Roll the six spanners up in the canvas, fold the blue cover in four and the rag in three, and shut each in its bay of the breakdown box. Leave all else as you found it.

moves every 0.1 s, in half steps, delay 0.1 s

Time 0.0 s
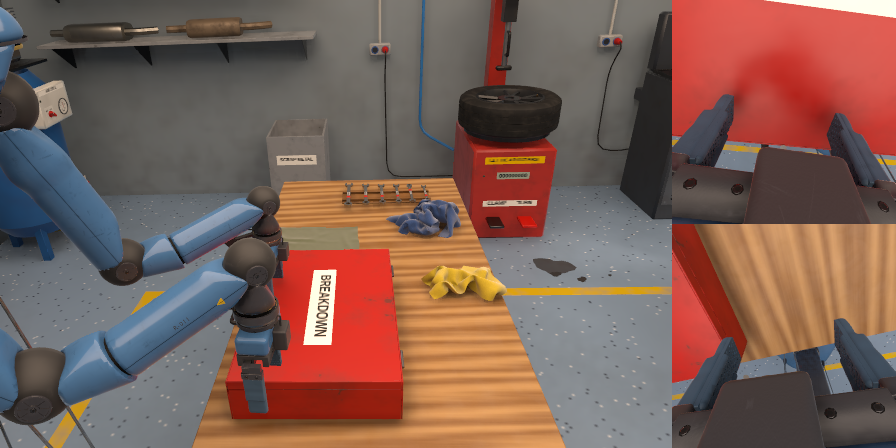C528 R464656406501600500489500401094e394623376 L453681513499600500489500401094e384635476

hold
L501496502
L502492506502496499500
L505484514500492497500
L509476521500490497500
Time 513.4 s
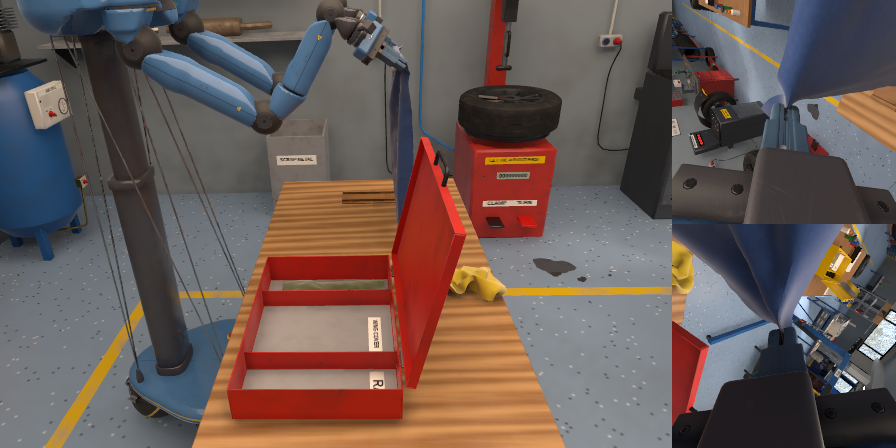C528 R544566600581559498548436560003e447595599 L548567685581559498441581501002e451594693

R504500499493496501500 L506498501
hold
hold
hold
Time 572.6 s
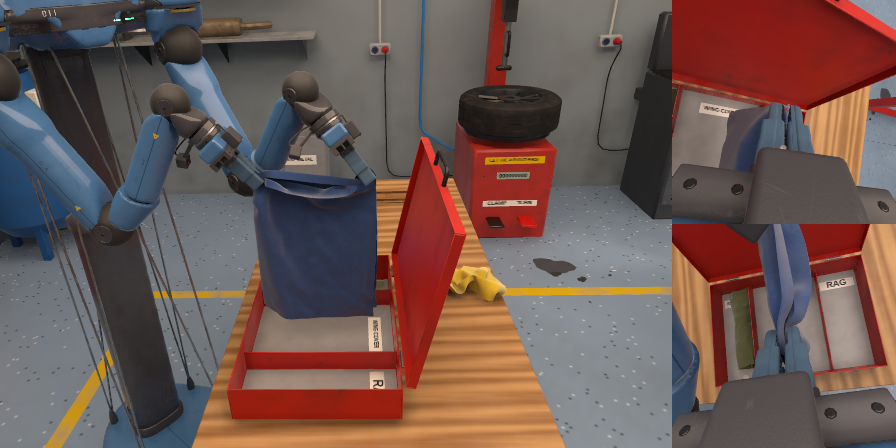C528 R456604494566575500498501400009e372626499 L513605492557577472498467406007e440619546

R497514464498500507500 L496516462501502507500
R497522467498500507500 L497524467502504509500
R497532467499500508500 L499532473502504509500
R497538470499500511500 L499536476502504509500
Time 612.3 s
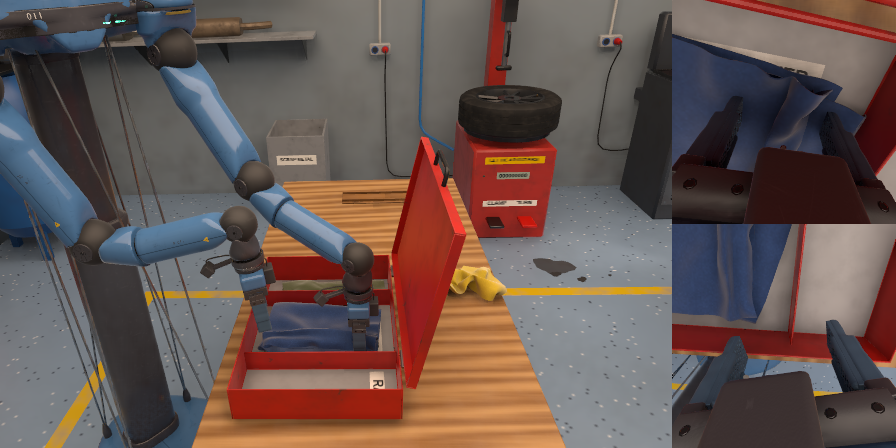C528 R452676478512599500523497403080e367628485 L505708492499600499497499400078e445618536

L498488501
L498474504500500500490
L499468508
L498466514500500500481
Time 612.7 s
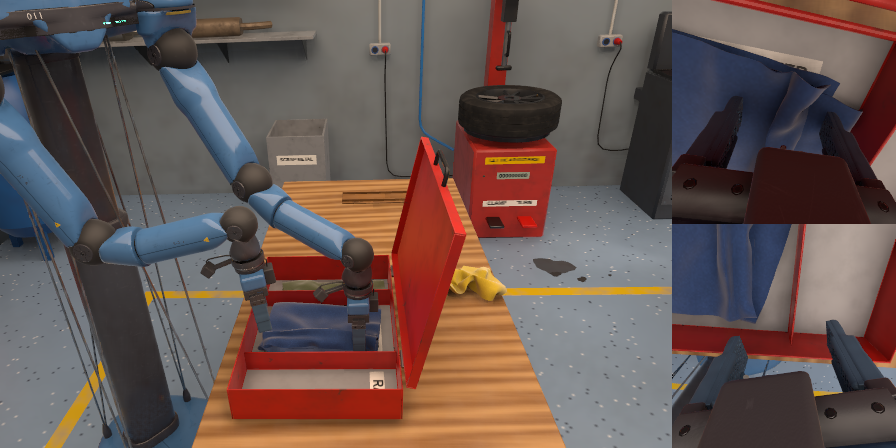C528 R452676478511599500523497403080e367628485 L505704493499600499497499400072e443620538

L496474518
L493488521
L494500518
L497508512
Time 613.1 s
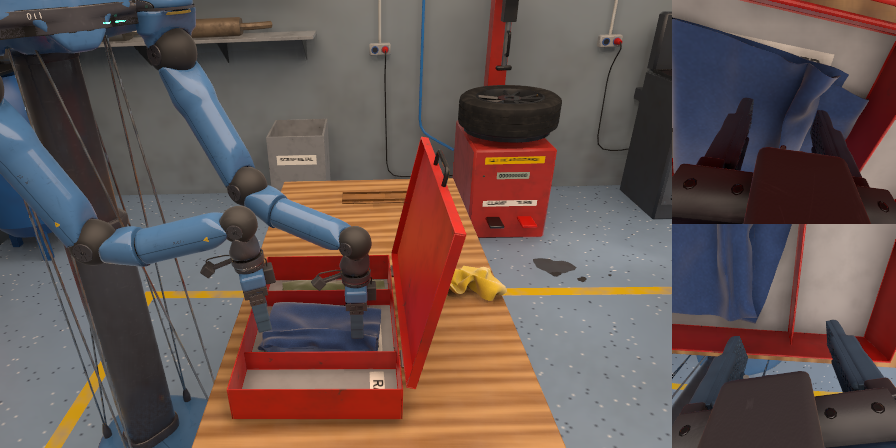C528 R452676478511599500523497403080e367628485 L504700496499600499497499400059e440623541

L499512506
L498516501500500500503
L499514498
L498512501500500500492
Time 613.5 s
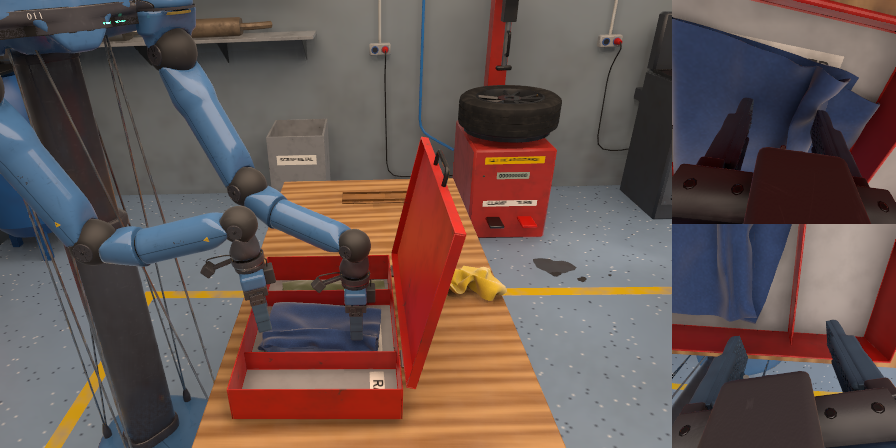C528 R452676478511599500523497403080e367628485 L503703498499600499497499400059e440624542

L498508504
L498506507500500500481
L499506508
L500506510500500500474
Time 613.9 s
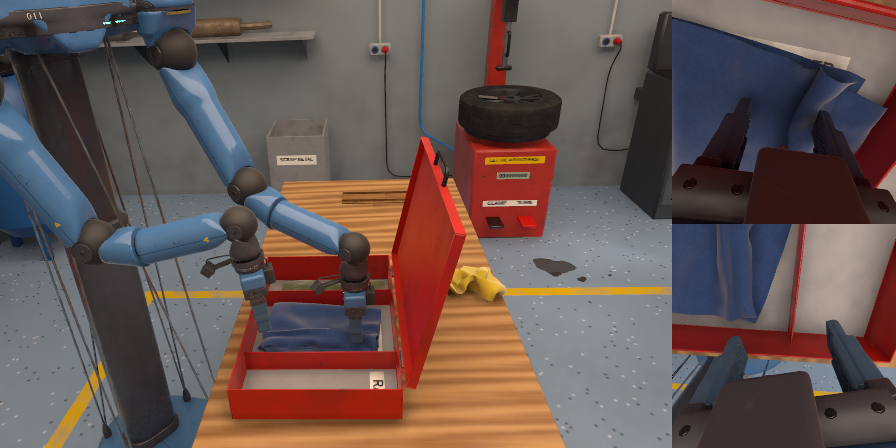C528 R452676478511599500523497403080e367628485 L503705498499600499497499400055e440624542

L500506510
L502506509
L501508504
L500510503500500500497
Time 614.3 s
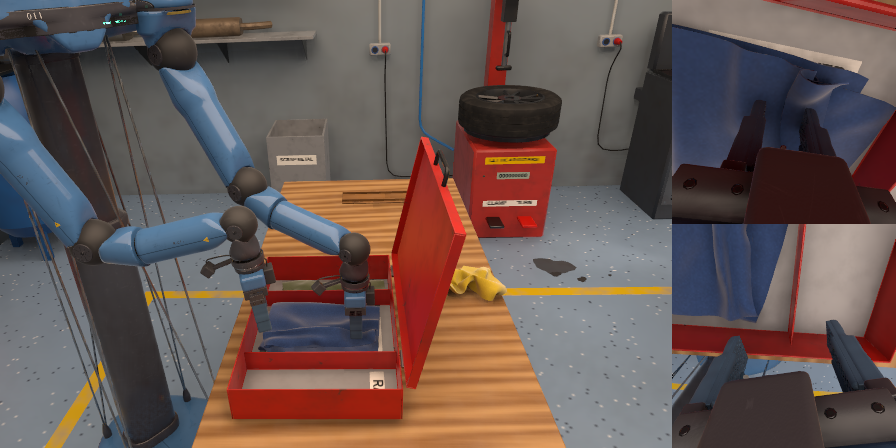C528 R452676478511599500523497403080e367628485 L503707500499600499497499400036e439624543

L498510501500500500509
L498508501
hold
L498506501
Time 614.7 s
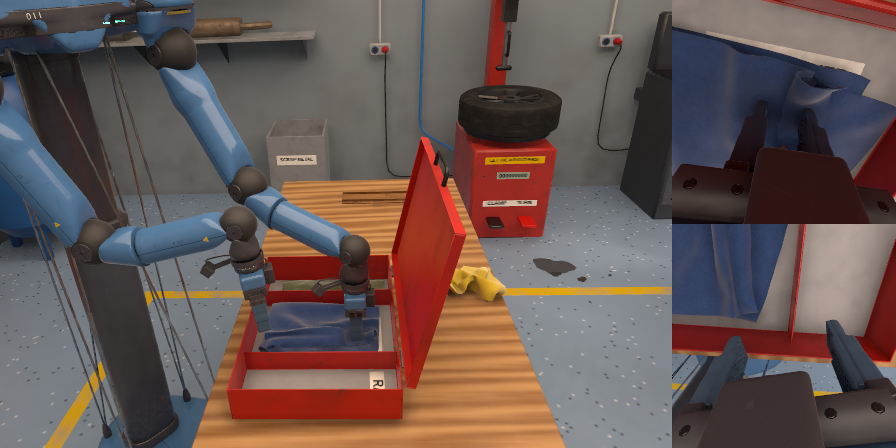C528 R452676478512599500523497403080e367628485 L503708500499600499497499400035e440624543

hold
hold
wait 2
L498506497503500500506
L498506494501500502514
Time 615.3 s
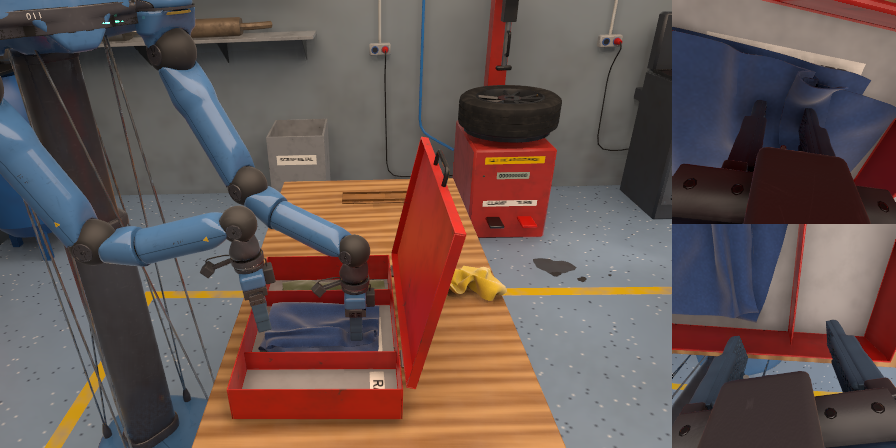C528 R452676478512599500523497403080e367628485 L503708500499600499497499400035e440624543

L498506491
L500504490500500500522
L500504490
L498506491502500499518
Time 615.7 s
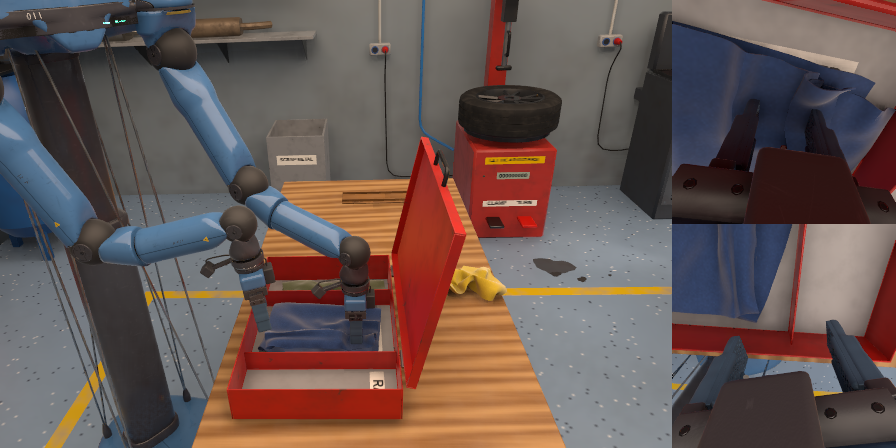C528 R452676478512599500523497403080e367628486 L503708499499600499497499400054e441623542

L498504491
L497504492501500502506
L498504491
L499504493500500500504
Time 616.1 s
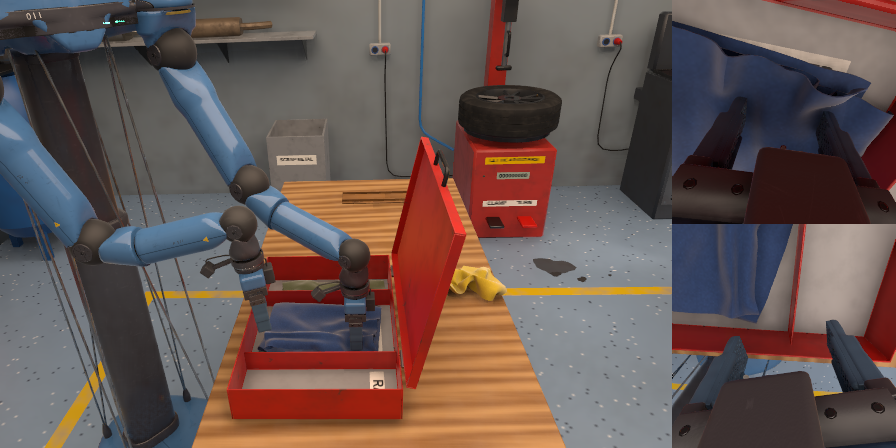C528 R452676478512599500523497403080e367628485 L503709497499600500497500400071e442622540

L499504493
hold
hold
L499504498
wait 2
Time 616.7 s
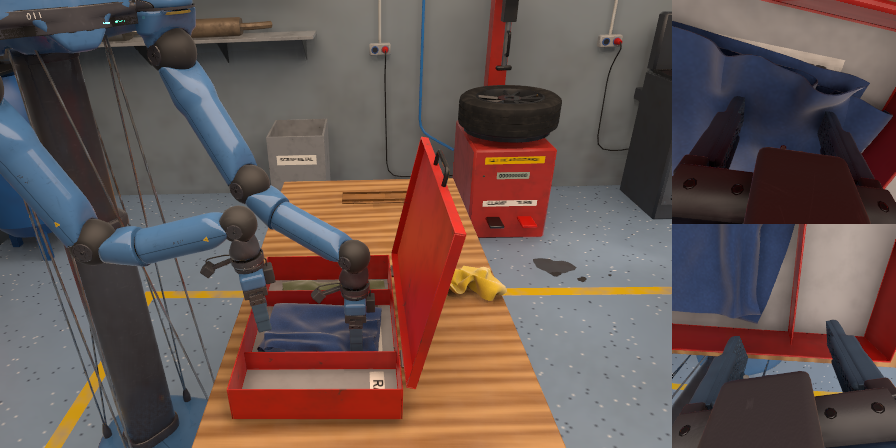C528 R452676478512599500523497403080e367628485 L503709496500600500497500400074e442621539

hold
L499488498
L498470497500500500505
L498452497
L495442496499500498509
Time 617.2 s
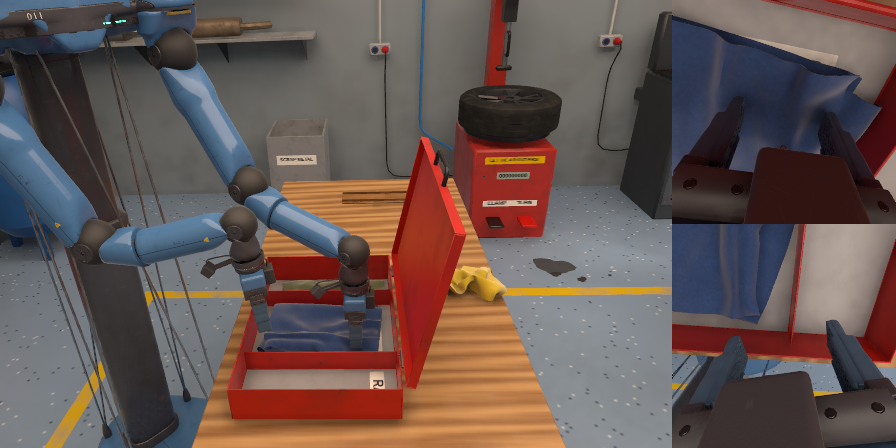C528 R452676478511599500523497403080e367628485 L503703495500600500497500400075e440623541

L495432494500500497500
L493430491500500497512
L494436489
L495446491502500499503
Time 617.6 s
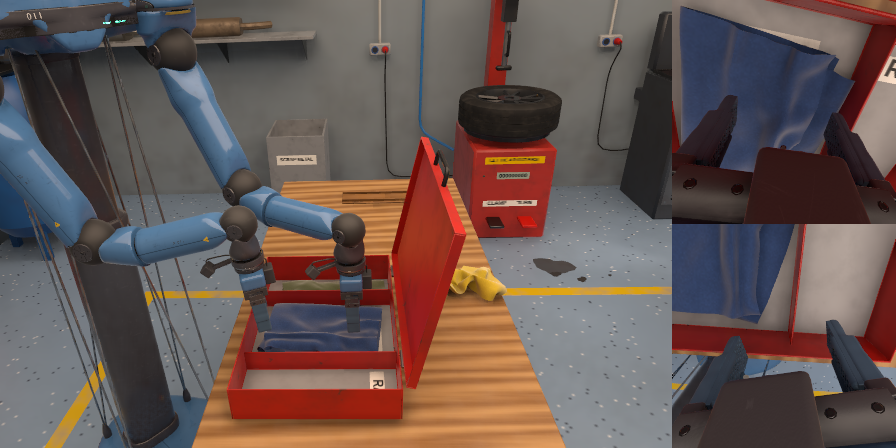C528 R452676478512599500523497403080e367628485 L502689493502600499497499400087e437625542

L498456491
L499468493500500500500
L500482497
hold
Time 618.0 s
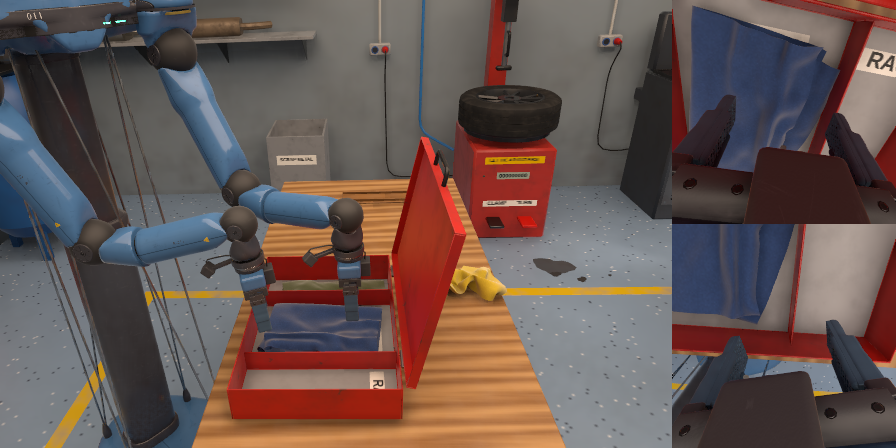C528 R452676478511599500523497403080e367628485 L501681492503600499497500400090e436625541

hold
hold
R495482491498502494497 L499490508500506497497
R491462482494504489493 L498478517501514494492
R486448475493506485500 L492468522501522494500
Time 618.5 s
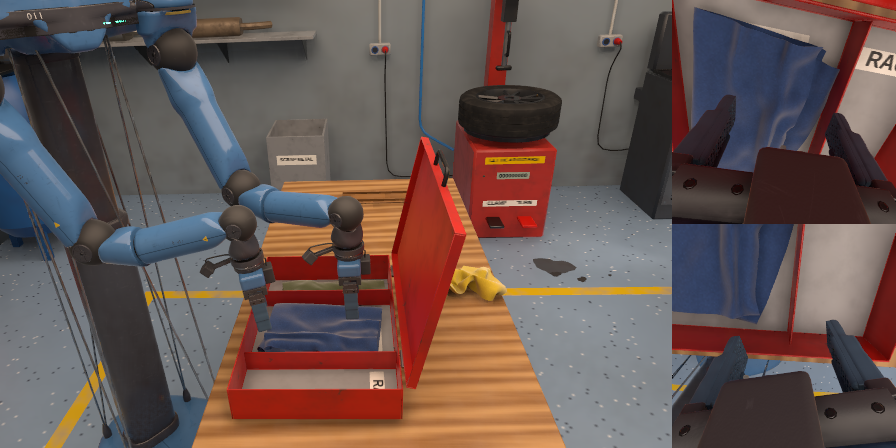C528 R451673477514599498522495403080e364629485 L501679493504600500494500400090e435626542

R482438471494508482487 L491460525501526492487
R480430468492510481500 L492456532503530490500
R477426464491510479494 L493454536503532490490
R475426458490510477500 L494454538503532490500
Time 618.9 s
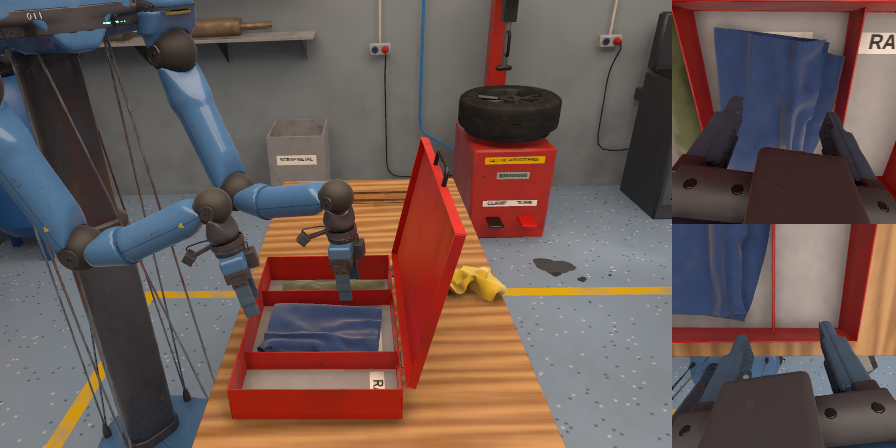C528 R448661471526596493516488402067e358632485 L500671498509600499476502403077e431628546

R473428455490510477494 L492456539503532490495
R469430453490510477500 L492458539503534490500
R463432453490510477494 L491458540503534490494
R463432453492510476500 L491458540503532490500
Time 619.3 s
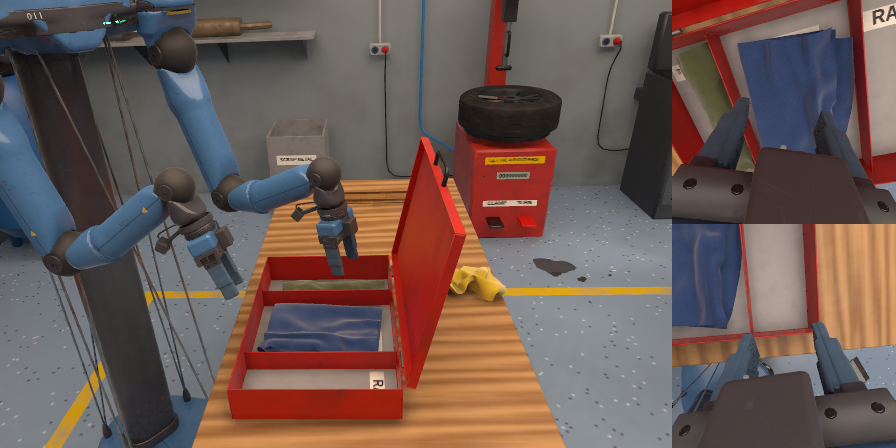C528 R441642460544588482504478402049e349634484 L498660508518598497449506414060e425632552

R463434453492510476496 L494460541503532490494
R464444457491510479500 L491464540503534490500
R469454463492508483497 L488464540503534490495
R477464470493506488500 L488464543503532490500
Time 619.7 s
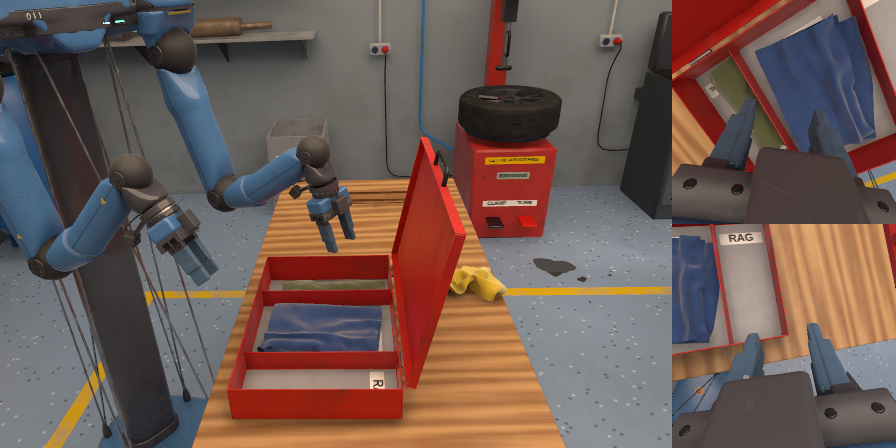C528 R433630451556579475494473404045e343636484 L496652516523597493432512428054e422633556

R484474479495506491500 L489466544503532490496
R491486489498504494500 L489470541503528490500
R498494497 L490474536502524493497
L494480528501520494500
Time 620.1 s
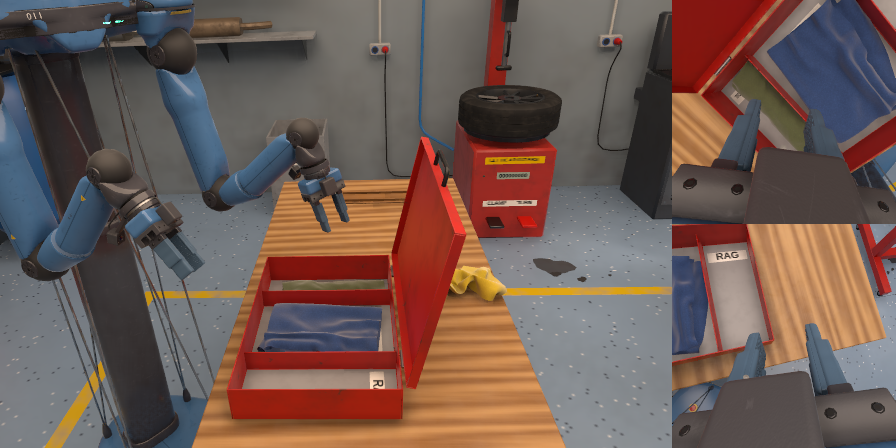C528 R430624446561574470488471405042e340636484 L493644526529595489417519447045e418635560

L495488519501514494500
L497494510
L500498503500502500500
hold
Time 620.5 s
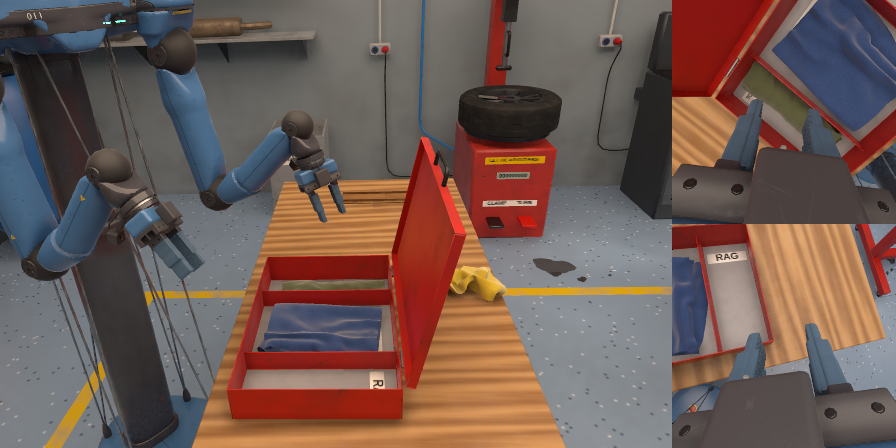C528 R430624446561574470488471405042e340636484 L492641530531594486413522456042e416635562

hold
hold
hold
B500502501
B500508503
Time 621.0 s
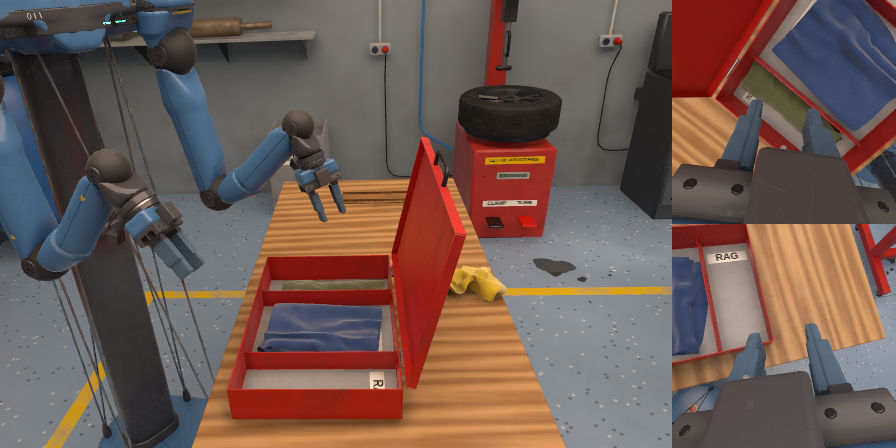C528 R430624446561574470488471405042e340636484 L492641530530594486413522457042e416635562

B499516505
B499524508
B499531512
B499538514
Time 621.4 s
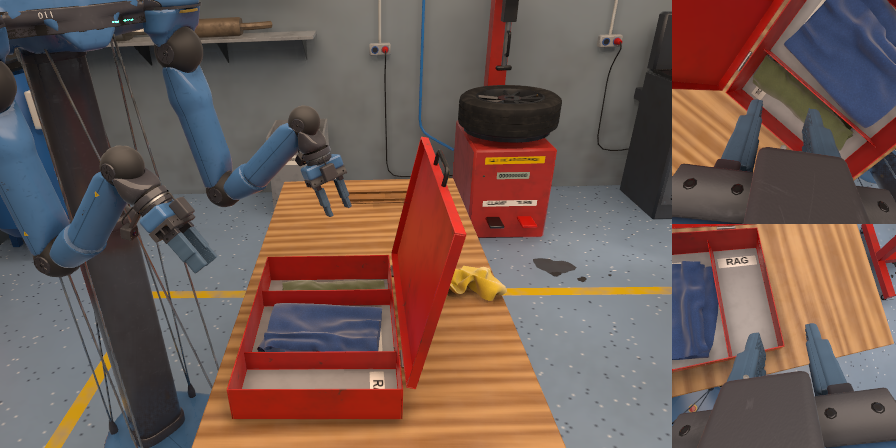C528 R438624455562574472490471405042e348636492 L499641541531594487414522454042e422635572

B498543516
B498547517
B498550518
B498552519
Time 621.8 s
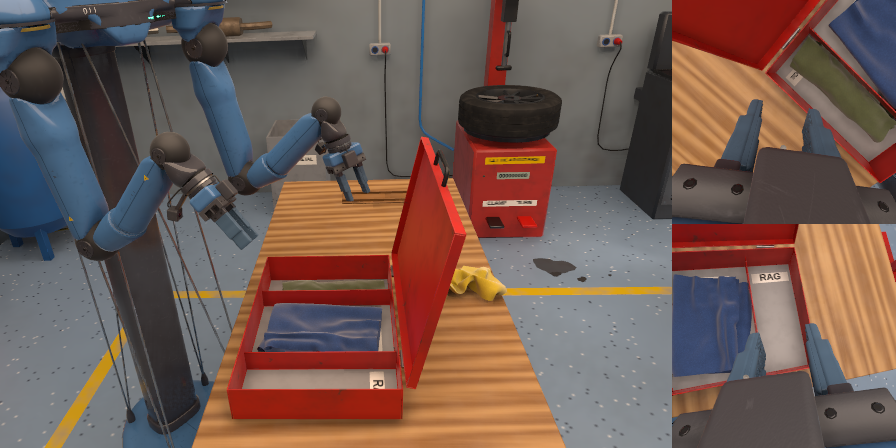C528 R456624477563574475495471404042e364636508 L512641566532594488416522450042e434635592

B498552519
B498551519
B498549518
B498545517
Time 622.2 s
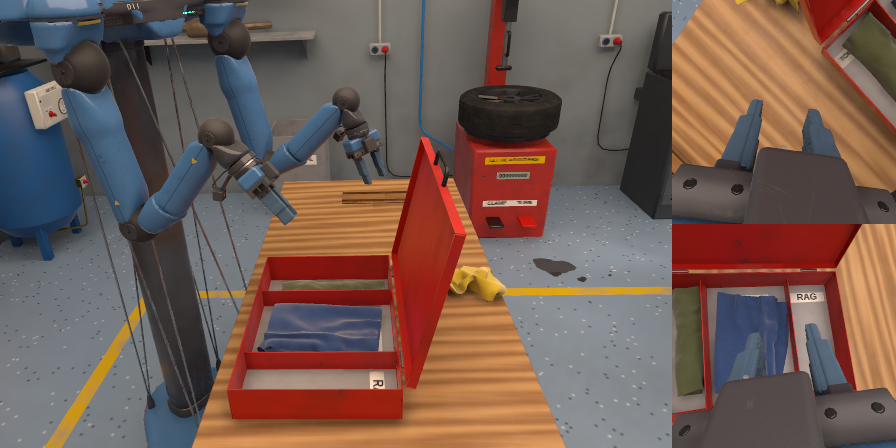C528 R473624499564574478500471404042e377636522 L524642590532594490419522445042e443635609

B498540515
B498534513
B499528510
B500520507
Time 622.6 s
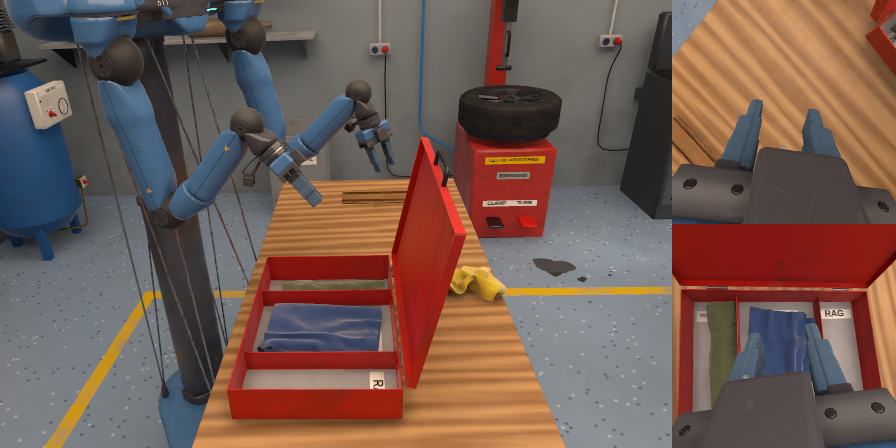C528 R485624518565574481505471405042e389636538 L532642611532594491421521442042e451635628

B500511504
hold
hold
hold
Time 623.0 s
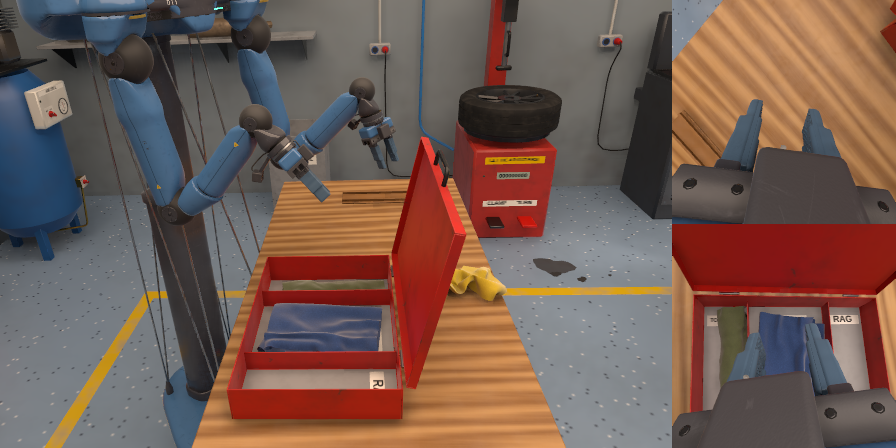C528 R489624522565574481506471405042e393636543 L535642616532594491422521441042e453635633

hold
hold
hold
hold
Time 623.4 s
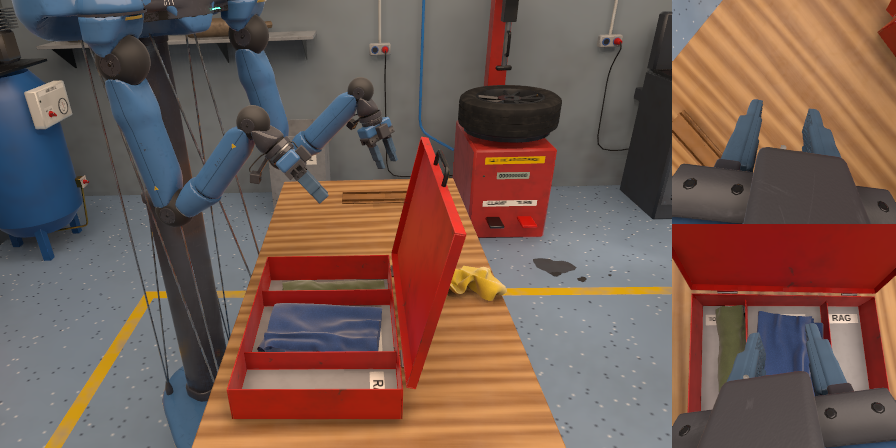C528 R488624522565574481506471404042e393636542 L534641616533594491422522441042e453635633

hold
L498498497
hold
L505500496
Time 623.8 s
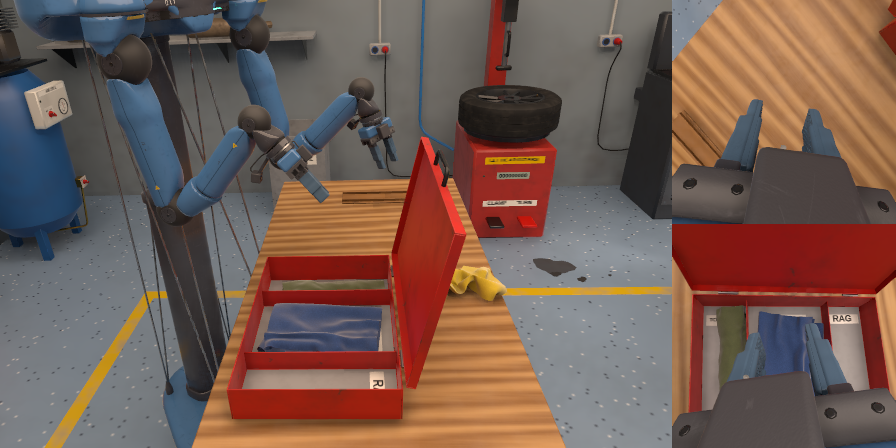C528 R488624521565574481506471404042e393636542 L534641616533594492422522441042e453635633

L522502493498502501500
L540502486498504504500
L552502475496504505500
L560502466495506506500
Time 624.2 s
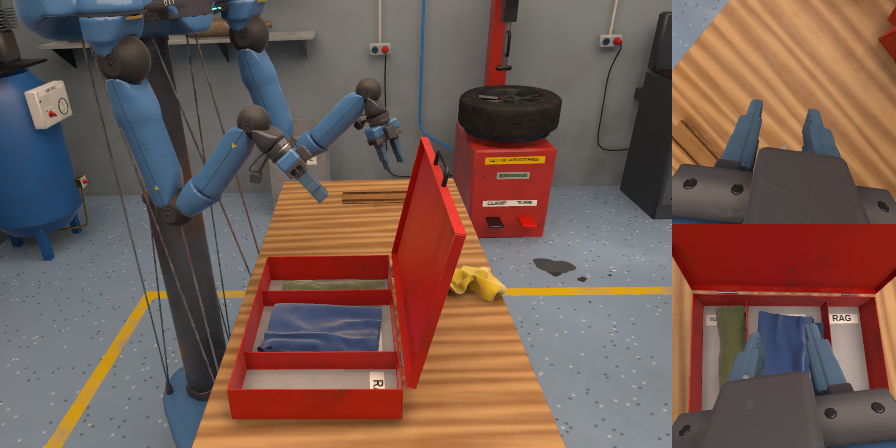C528 R488624522565574481506471405042e393636542 L542642612530595489420519443042e461633631

L566504461496508508500
L570504456495508506500
L568502454495506506500
L567500453495506506500
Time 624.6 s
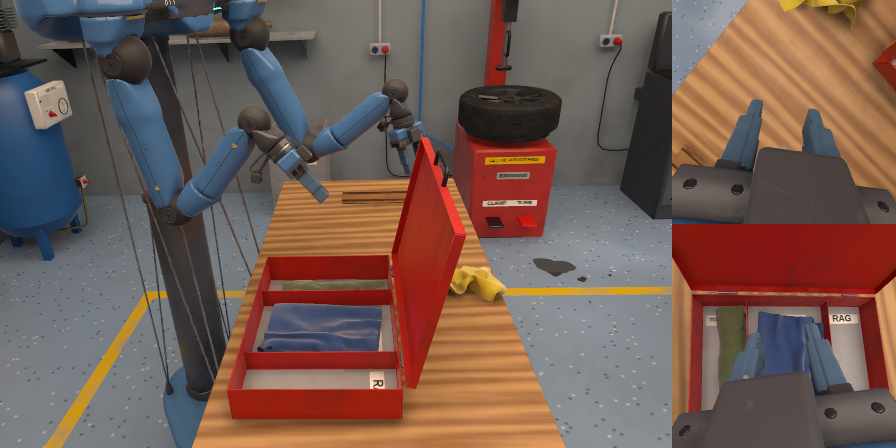C528 R488624521565574481506471404042e393636542 L555643604524596485417513446042e473629629

L569498449495508506500
L570498443495508506500
L567498443495508506500
L563498444496506505500
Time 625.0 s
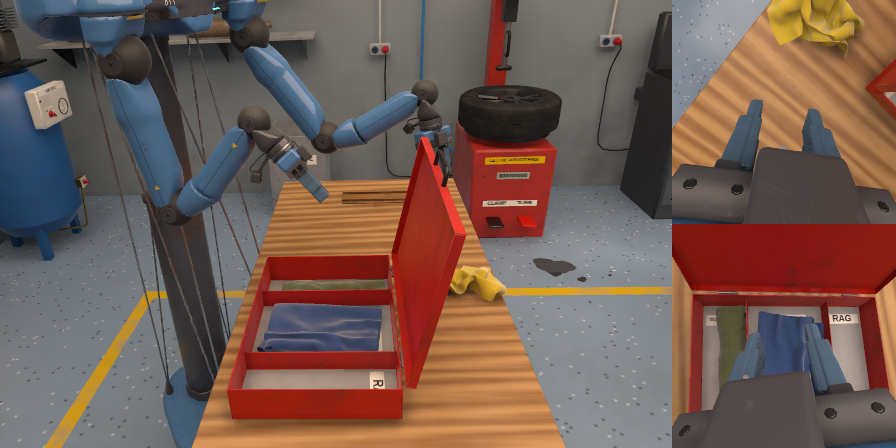C528 R488624522565574481506471405042e393636542 L571643592517597480413506451042e488620623

L554500445495506504500
L543500451495506504500
L532500460497504502500
L521500471498502501500
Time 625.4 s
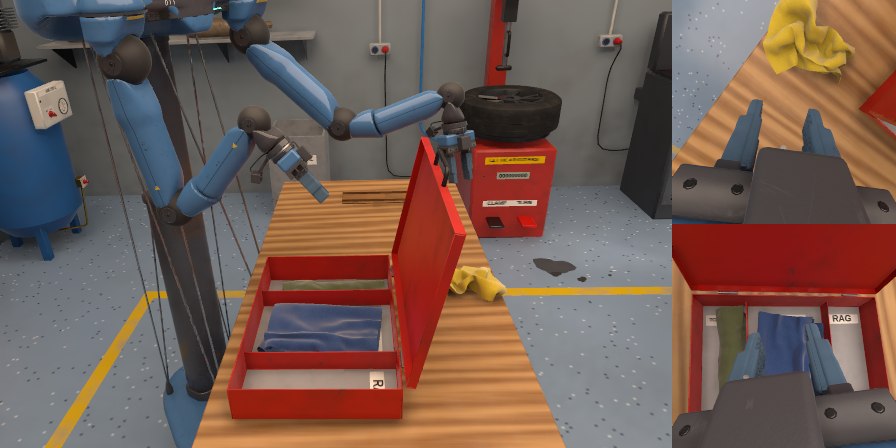C528 R488624521565574481506471404042e393636542 L582643581512597477411500455042e500608618

L510500487
L503498498
hold
hold
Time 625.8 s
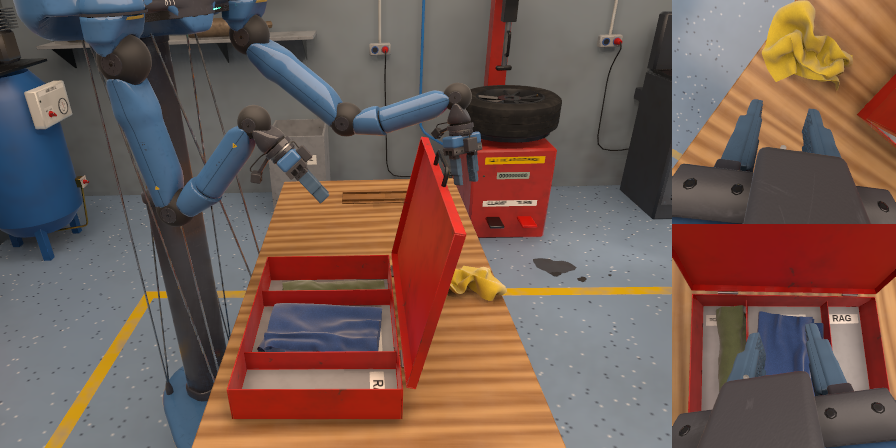C528 R488624521565574481506471404042e393636542 L584643578512596476410500455042e503605616

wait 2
R500504500 L500504500
R500512500e500512500 L500512500e500512500
R498522501e503526500 L498522501e500526500
R500532500e503536500 L498532501e500536500
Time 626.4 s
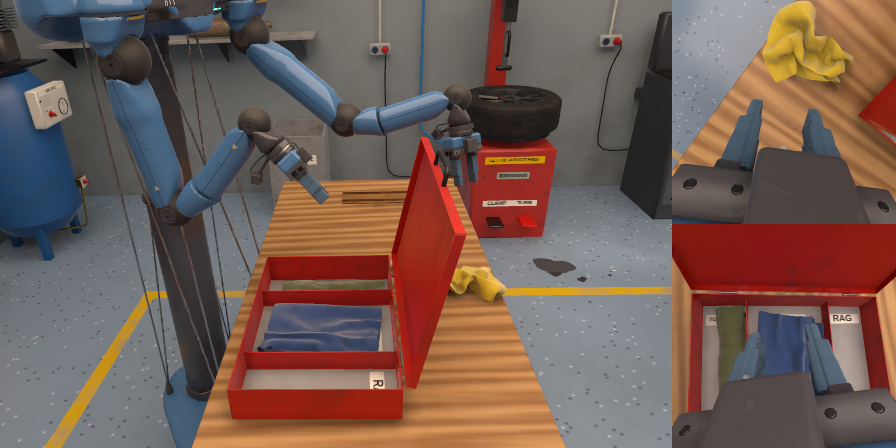C528 R488625522565574481506471404042e393637543 L584644578512596476411500455042e503606616

R500540500e498540501 L500542500e500540500
R500550500e493542501 L502550499e498542501
R500548500e493542501 L499548498e498542501
R500542500e497540500 L497542500e500540500
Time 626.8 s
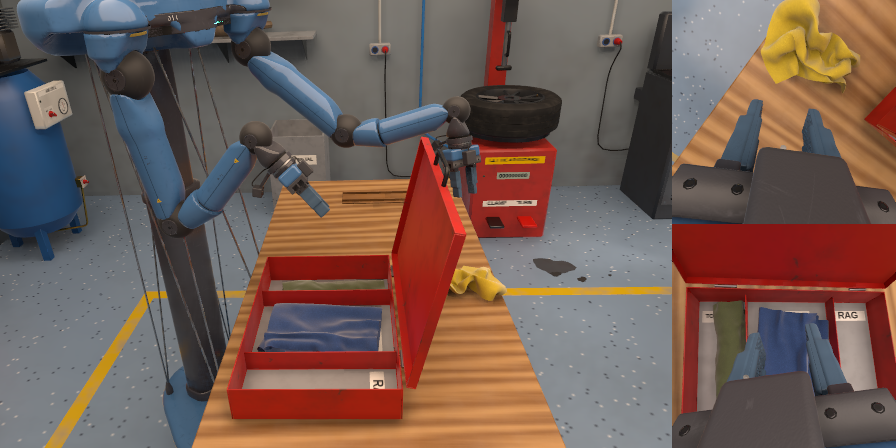C528 R488635522565574481506471404042e392646543 L584654578512596476411500455042e503614616

R497538500e500540500 L498538501e500540500
R497538500e500540500 L500538500e501540502
R500540500e500540500 L500540500e500540500
R500538500e502540499 L500538500e500538500
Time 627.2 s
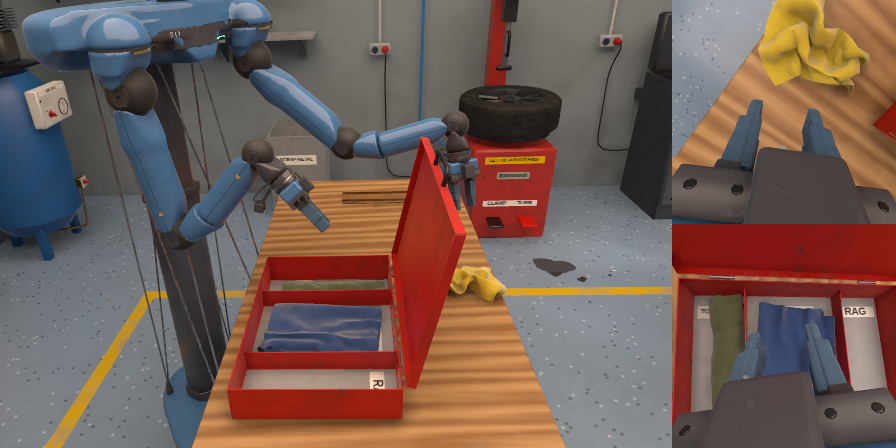C528 R488644521565574481506471404042e392655543 L584663578512596476410500455042e503624616

R500538500e500540500 L500538500e501540502
R500540500e500540500 L500538500e500540500
R500540500e500540500 L500540500e500540500
R498538501e500540500 L498538501e500540500
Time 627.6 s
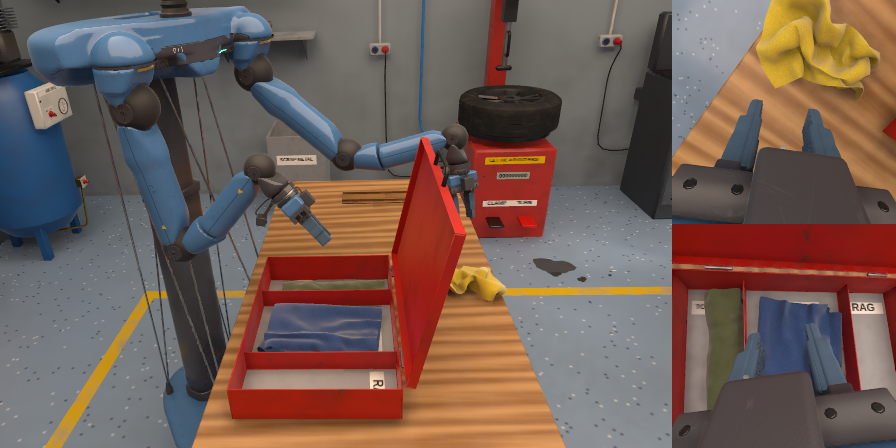C528 R488655521565574481506471404042e392666543 L584674578512596476411500455042e503635616

R498538501e500540500 L498536501e500540500
R500538500e500540500 L500538500e500540500
R500538500e502540499 L500540500e500538500
R500538500e502540499 L500538500e500538500
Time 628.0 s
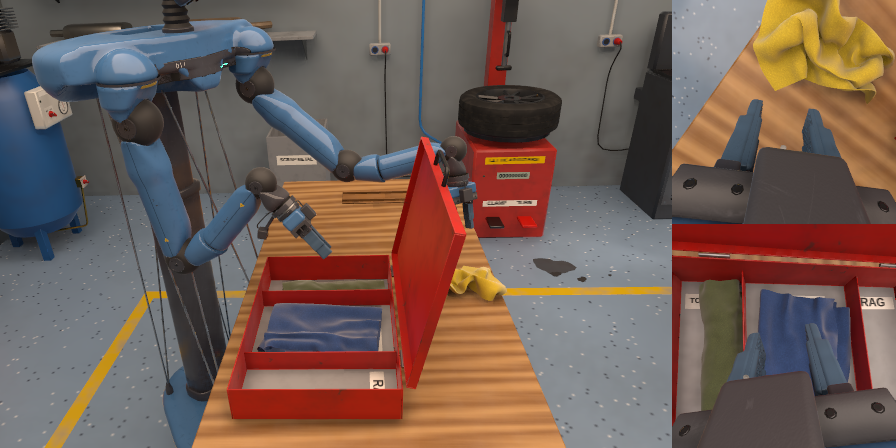C528 R488662522565574481506471404042e392673543 L584681578512596476411500455042e503642616

R500540500e500540500 L500538500e500540500
R500536500e504540499 L500534500e500540500
R498526501e512538499 L500526500e503538500
R500514500e509524498 L500516500e503524500
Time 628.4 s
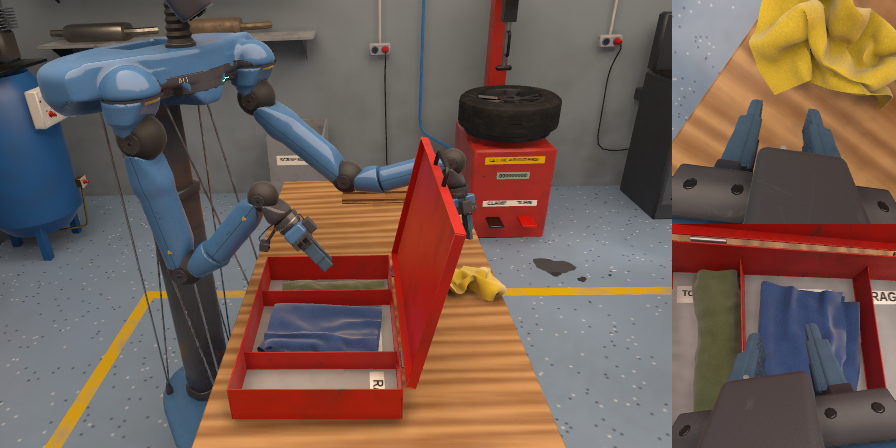C528 R488672522565574481506471404042e393684543 L584691578512596476410500455042e503653616

hold
hold
hold
hold
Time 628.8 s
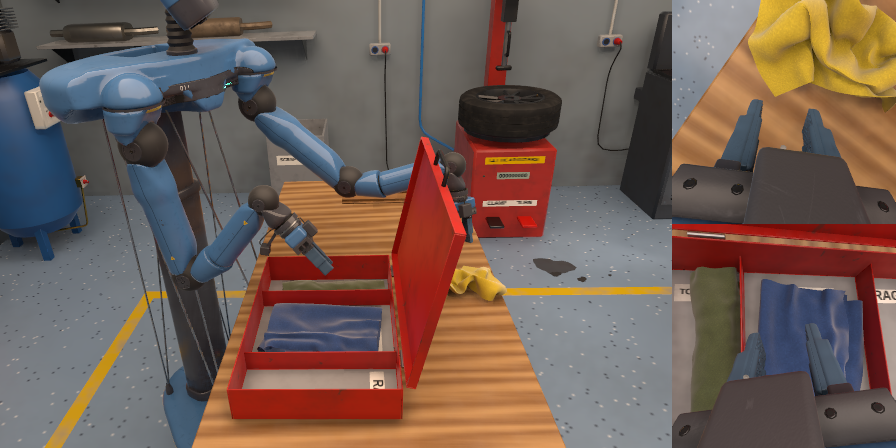C528 R488673521565574481506471404042e394685542 L584692578512596476410500455042e503653616

hold
L505508494501502502500
L511516484505506504500
L512524480508508504500
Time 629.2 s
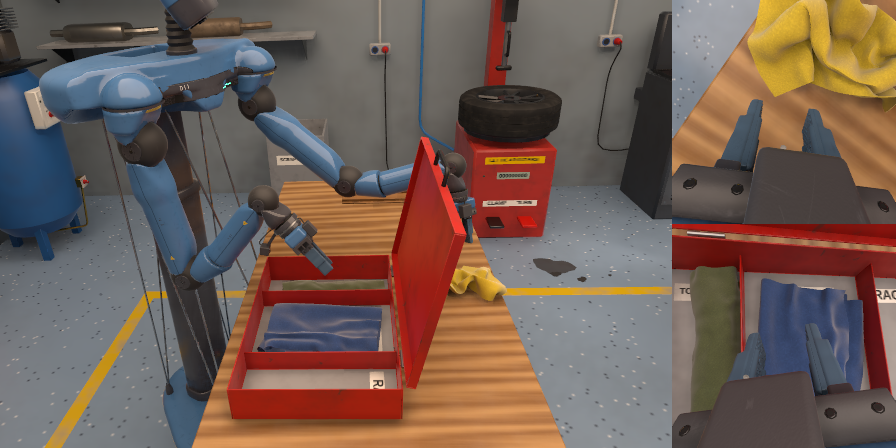C528 R488673522565574481506471404042e393685542 L585693578511597477410500456042e504653615

L515534481508508504503
L515542481510508503500
L514544482510508503500
L510542487507506502500
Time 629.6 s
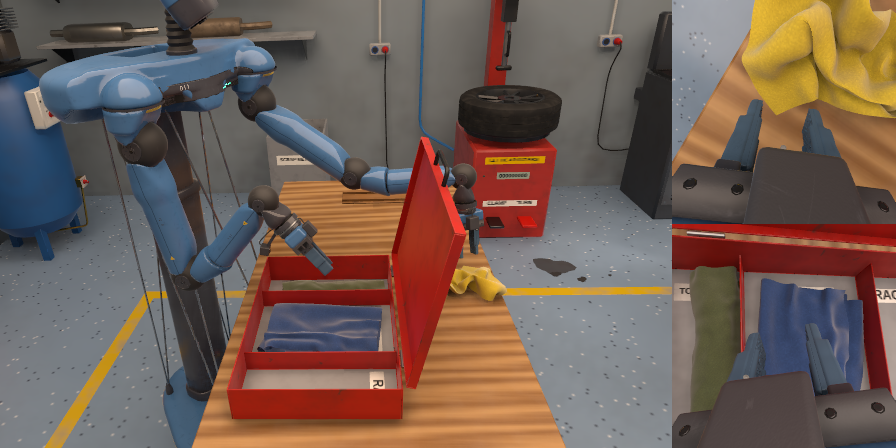C528 R488673521565574481506471404042e393685542 L588700573507598483408499462042e509644611

L507536492503504500495
L504530495
L502522496
L500514497
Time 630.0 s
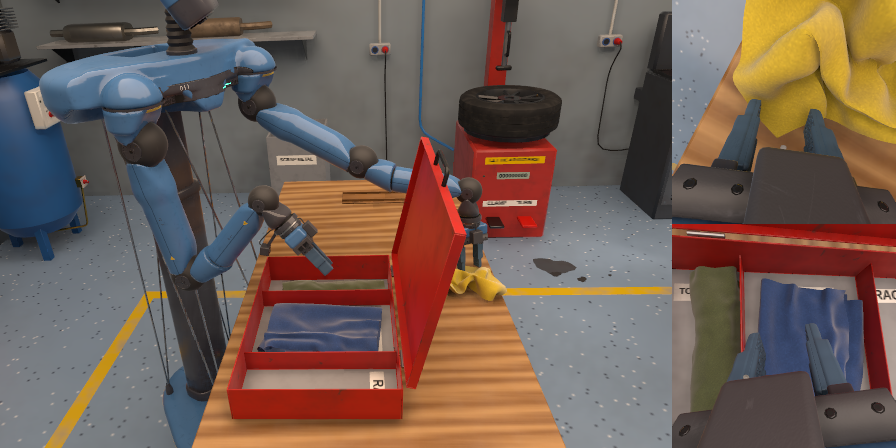C528 R488673521565574481506471404042e393685542 L590709571505599486406499465041e514634608

L502508499
L500506500
R500500500
hold
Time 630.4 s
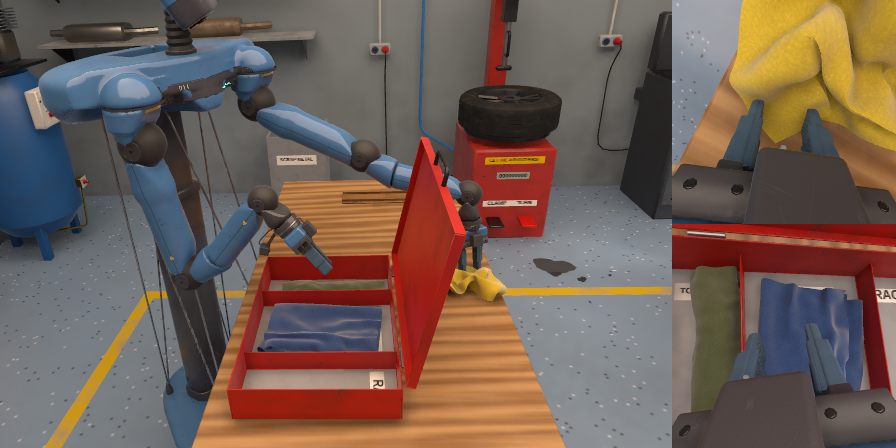C528 R488673522565574481506471404042e393685542 L590710571505599485406500465040e515630607

hold
L498506501501500502494
hold
hold
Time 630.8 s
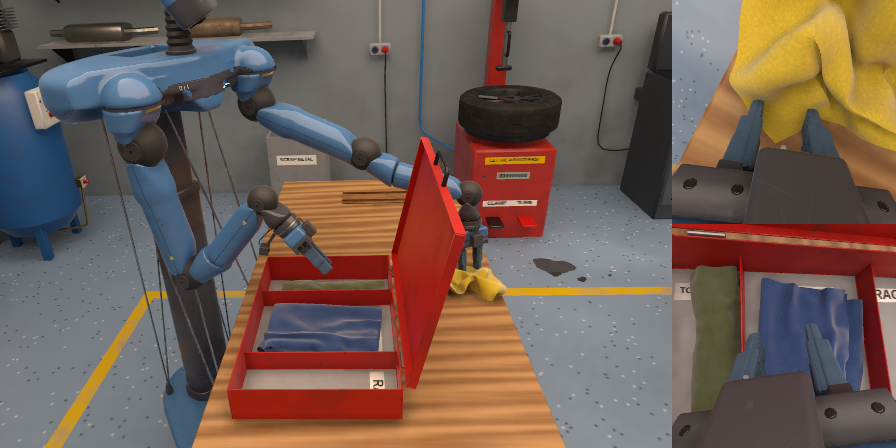C528 R488673522565574481506471404042e393685542 L590710571505599486406500465040e516627606

hold
hold
hold
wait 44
L498506501500500500493
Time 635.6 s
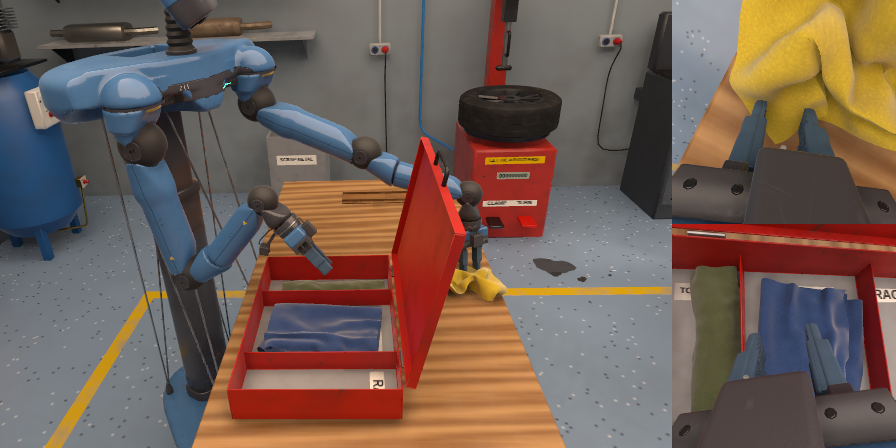C528 R488673522565574481506471404042e393685542 L590710571505599486406500465034e516627606

hold
hold
hold
hold
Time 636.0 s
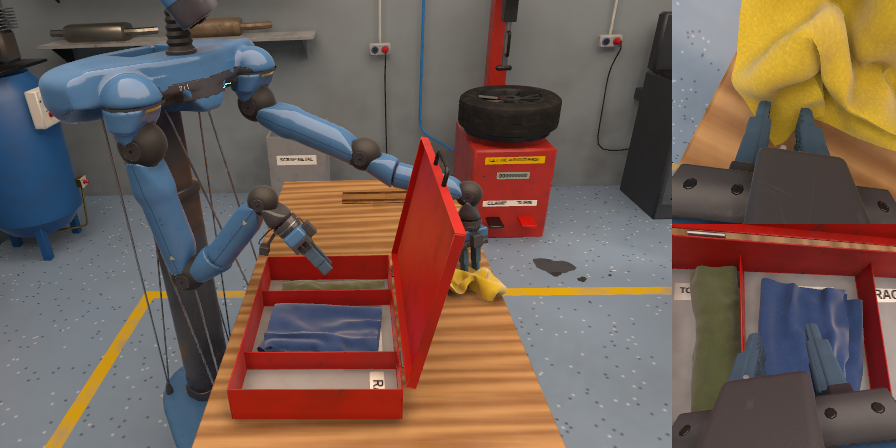C528 R488673522565574481506471404042e393685542 L590710571505599486406500465027e516628606

hold
L498506501498500501493
hold
L498506501500500500500
hold
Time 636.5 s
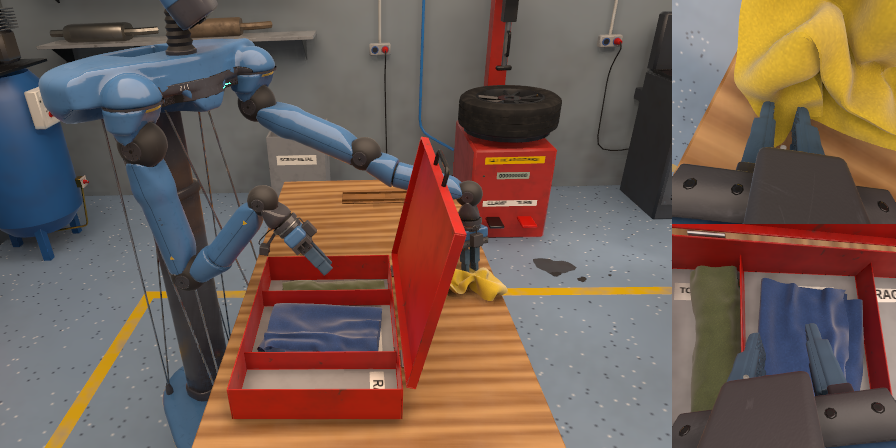C528 R488673522565574481506471404042e393685542 L590710571505599485406500465020e516628607

hold
hold
L498506501500500500493
hold
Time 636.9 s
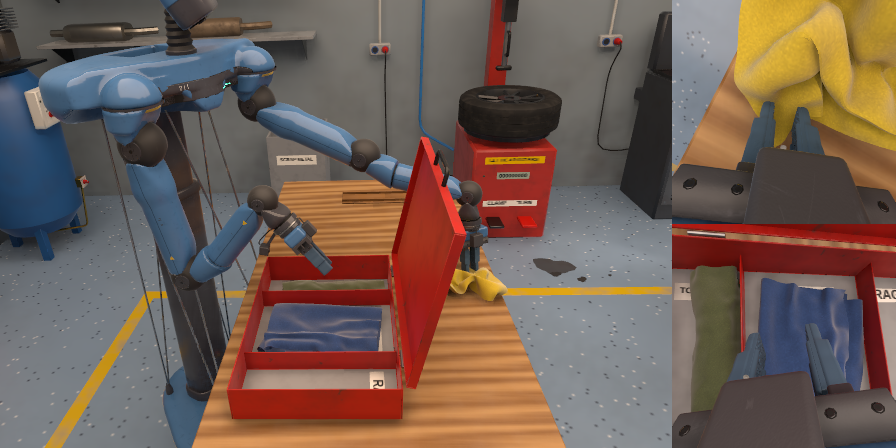C528 R488673522565574481506471404042e393685542 L590710571505599486406500465020e515630607

hold
L498506501501500502504
hold
hold
